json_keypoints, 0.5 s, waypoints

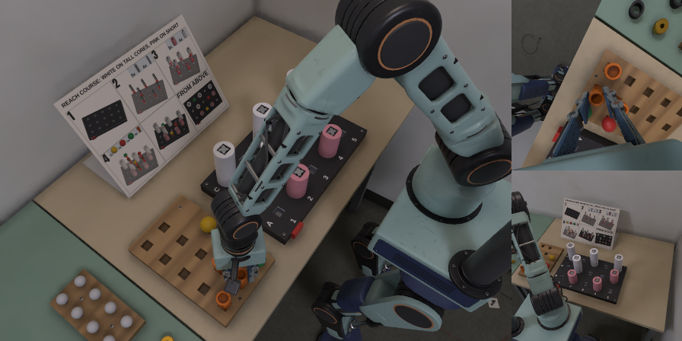R 293 342 74, 0 0 -100, 70 72 0, 30. Camera 84 574 929, 33 -46 -82, -80 -59 0
{"arm": {"points": [292.8, 342.1, 194.2, 275.6, 324.4, 74.1, 310.6, 360.3, 74.3]}}

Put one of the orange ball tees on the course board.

{"arm": {"points": [296.5, 302.2, 285.0, 289.7, 294.9, 164.9, 303.9, 309.5, 165.0]}}
